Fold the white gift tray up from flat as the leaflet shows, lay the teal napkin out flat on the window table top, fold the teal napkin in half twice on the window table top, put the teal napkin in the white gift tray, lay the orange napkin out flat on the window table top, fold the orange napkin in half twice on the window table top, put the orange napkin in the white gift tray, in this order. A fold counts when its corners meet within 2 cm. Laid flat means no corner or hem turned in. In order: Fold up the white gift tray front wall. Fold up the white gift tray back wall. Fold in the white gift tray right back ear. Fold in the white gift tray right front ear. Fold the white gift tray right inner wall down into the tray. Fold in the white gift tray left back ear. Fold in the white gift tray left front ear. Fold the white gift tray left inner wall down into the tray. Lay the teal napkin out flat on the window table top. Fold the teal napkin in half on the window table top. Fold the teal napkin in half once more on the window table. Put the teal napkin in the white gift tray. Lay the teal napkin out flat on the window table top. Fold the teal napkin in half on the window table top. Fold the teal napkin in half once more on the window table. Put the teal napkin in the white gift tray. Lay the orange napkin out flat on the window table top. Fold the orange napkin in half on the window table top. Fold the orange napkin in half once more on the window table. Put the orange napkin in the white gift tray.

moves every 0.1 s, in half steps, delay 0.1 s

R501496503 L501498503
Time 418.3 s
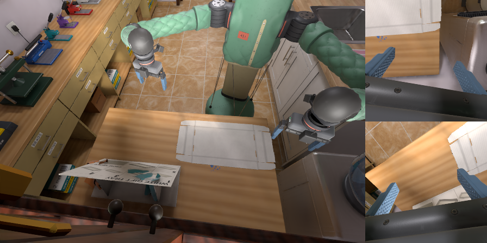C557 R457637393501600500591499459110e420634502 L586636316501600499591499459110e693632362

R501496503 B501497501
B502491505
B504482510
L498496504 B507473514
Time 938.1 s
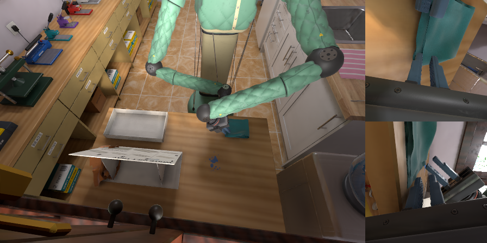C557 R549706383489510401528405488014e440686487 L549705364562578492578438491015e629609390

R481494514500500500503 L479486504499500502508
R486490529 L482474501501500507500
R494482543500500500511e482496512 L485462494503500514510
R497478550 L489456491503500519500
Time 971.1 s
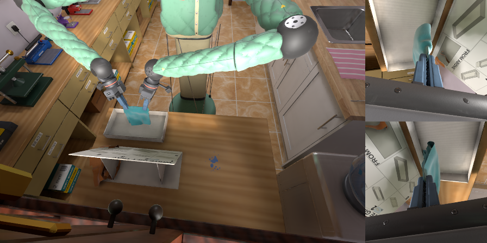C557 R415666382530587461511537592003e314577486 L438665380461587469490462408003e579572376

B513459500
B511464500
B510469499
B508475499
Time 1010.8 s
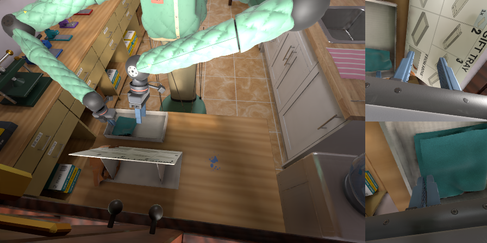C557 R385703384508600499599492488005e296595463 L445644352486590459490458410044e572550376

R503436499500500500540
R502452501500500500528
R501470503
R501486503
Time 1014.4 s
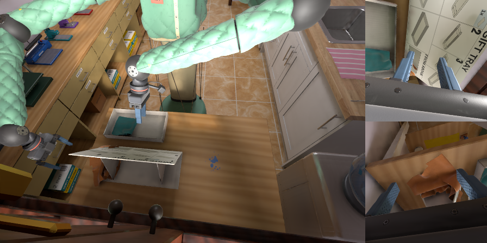C557 R348679326527596497512500599108e304589447 L445644352486590459490458410044e572549376

hold
R503496510498506499500 L500492494504500502500
R506494517496514498493 L498488484509500504500
R508490527496520498500 L495482474515498506500
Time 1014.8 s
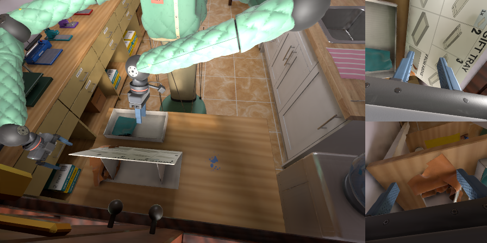C557 R348678326526596496513500599108e304589447 L445644351485591460490459410044e572550376

R512488533496526498487 L493480469519498508500
R512488535494528498500 L495478465520500508500
R512490533494528498494 L493476465520500508500e495518496
R512490533494528498500 L493478465520500508500
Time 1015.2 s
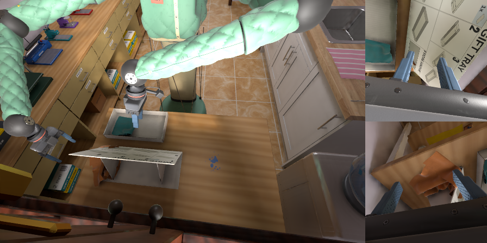C557 R350677332526596488531503595095e299588456 L443640345481594472492470405044e575551377

R512490535495528496494 L490478466520500508500
R511490537495528496500e488494523 L492478467520500508500
R509488536494528498494 L492476467520500508500
R511488532494528498500 L492476467520498508500
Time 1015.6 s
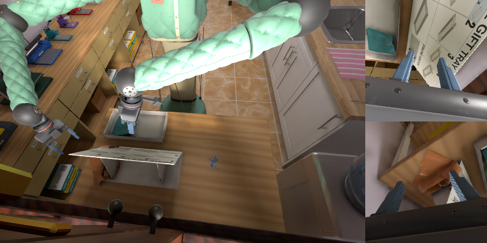C557 R352676339525595479550506586083e294586465 L441636337476596487493485401044e574554376

R510492534495528496495 L494476467520498508500
R510490534495528496500 L493472465520500508500
R509490536494528498494 L493476465520500508500e468530489
R509490536494528498500 L490484466520500508500
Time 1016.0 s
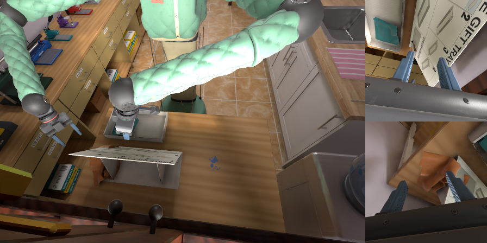C557 R354674346521593470567508573072e291585473 L439631329470595502495500400044e572559375

R512492533495526496496 L491494468520500508500
R523498522492526493500 L489506469520500508500
R534504512489524491497 L489516468520498508500
R539506505487524490500e505512489 L487520469520498508500
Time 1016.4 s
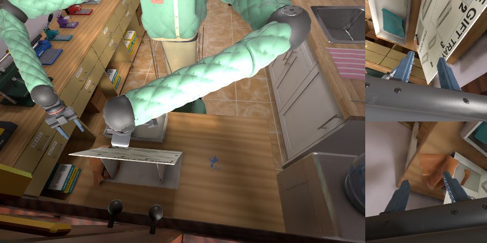C557 R356674352518591462581508558062e288585479 L437630321465592517494516401044e567566373

R540504503487524488496e506508485 L487520469520500508500e440548489
R540502503487522488500 L487516469519500508500
R538504507486522488496 L486514471519500508500
R539506509486524488500 L485518468520498508500
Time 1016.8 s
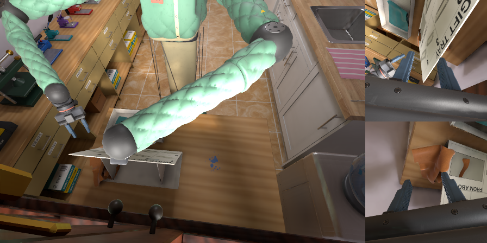C557 R364675353517586451591506542055e289587480 L433634314460586530493530405044e559574371

R536504506487524490497 L486516466520498508500
R537504504487522490500 L486514471519500508500
R536504506487522488496 L489512474517500507500
R536506508487524488500 L491508479513498505500
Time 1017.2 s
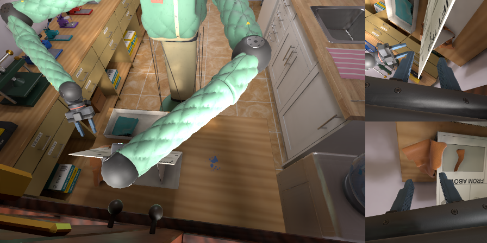C557 R372677354514579440597502525048e289592480 L430638306455578543492544411044e547583370

R536504508487524490497 L494506487509498504500
R537504509485524490500 L500502496
R538504507486524488496
R538506507487524488500 L504496502499500502500
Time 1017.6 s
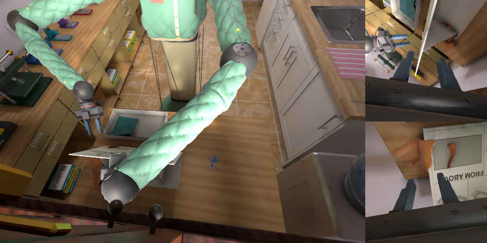C557 R379679355509572431600495508041e291600479 L428640302452573548491551414044e540587371

R536504508487524490497 L504496502
R536506508487522490500 L504498502500500500500e463502500
R535506505487522488500
R530504499486522486500e523544475
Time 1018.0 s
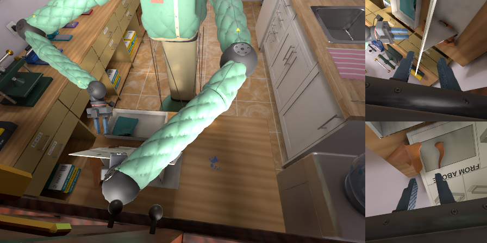C557 R387681356502564423599487491034e294610477 L428640302452573548490550414044e540587370

R529506492486522486497
R524508488487520484507
R523508486488520482500
R519508486489518485500
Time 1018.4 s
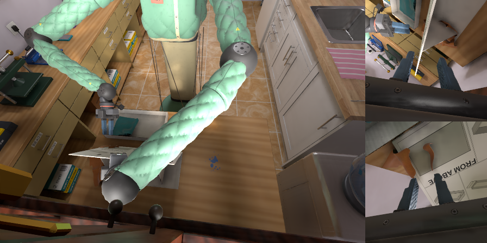C557 R393683354496557418594474477031e298619474 L428640302452573548490550414044e540586370

R520506487488516487500
R517504490492514488500
R514502493493510491500
hold
